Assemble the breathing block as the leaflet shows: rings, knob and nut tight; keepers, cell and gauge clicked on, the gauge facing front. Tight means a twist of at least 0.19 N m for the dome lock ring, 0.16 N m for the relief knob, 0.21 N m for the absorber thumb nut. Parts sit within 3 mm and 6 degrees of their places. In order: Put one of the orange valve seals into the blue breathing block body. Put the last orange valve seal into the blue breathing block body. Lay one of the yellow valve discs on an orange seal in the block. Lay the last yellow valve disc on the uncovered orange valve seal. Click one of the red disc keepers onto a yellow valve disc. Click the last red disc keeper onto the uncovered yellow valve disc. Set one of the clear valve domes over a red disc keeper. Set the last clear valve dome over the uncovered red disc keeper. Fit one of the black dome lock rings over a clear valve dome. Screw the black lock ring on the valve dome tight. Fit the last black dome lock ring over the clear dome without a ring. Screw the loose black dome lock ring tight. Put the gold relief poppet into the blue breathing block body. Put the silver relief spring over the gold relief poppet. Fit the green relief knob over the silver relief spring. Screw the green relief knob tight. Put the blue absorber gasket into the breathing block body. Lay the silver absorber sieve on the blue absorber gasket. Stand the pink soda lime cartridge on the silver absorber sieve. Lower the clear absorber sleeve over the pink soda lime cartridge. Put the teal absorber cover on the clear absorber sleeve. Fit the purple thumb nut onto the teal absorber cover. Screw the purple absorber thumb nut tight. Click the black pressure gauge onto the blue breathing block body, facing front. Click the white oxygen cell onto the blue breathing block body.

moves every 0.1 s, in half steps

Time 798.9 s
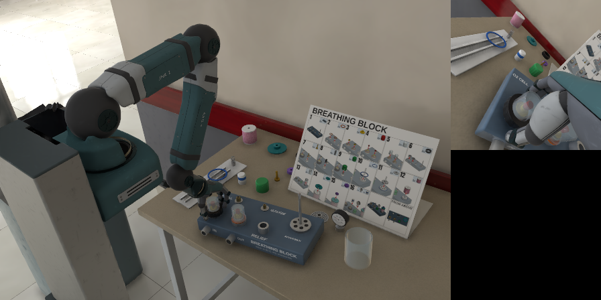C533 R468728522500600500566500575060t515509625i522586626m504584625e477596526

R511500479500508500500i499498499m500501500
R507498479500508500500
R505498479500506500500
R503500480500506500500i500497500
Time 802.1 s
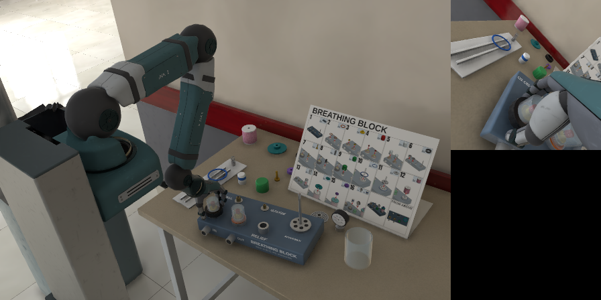C533 R465728524500600500563500578060t515510624i521585625m505585625e474596528

R503500496500502500500m499496500
R510498487500506500500
R515498480500510500500
R516500476500510500500i500498501
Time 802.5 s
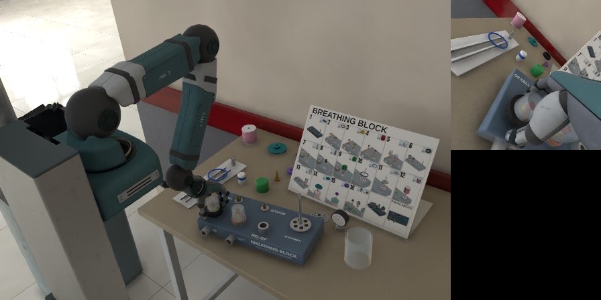C533 R467728522500600500566500575060t515510624i521586625m504583626e476596527

R514500474500510500500
R508500473500510500500m500501500
R504500474500508500500i500495500m500502500
R511500496i500494500
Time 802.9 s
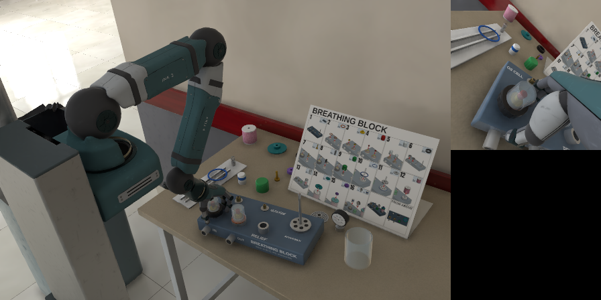C533 R469728517500600500571500571060t515510624i521588626m504583625e481597523

R520500517
R525500532500498500500i500495500m501501500
R521500534500496500500i500501500
R507498523500494500500
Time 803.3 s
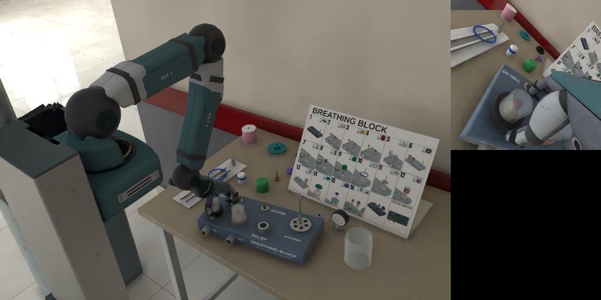C533 R474728522500600500570500571060t514508624i521581626m504584625e480594523

R488498510500494500500i500503500
R480500509500492500500
R478500511500492500500t504504501
R480500513500492500500t505505501
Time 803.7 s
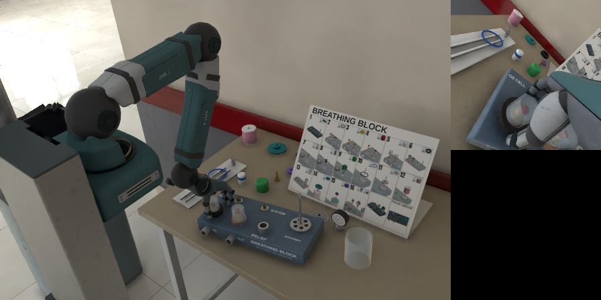C533 R471728524500600500566500575063t512506624i521584626m504584625e477594526

R481500515500492500500t506506501
R485500520500492500500t505507500
R486500522500492500500t504508500
R490500525500492500500
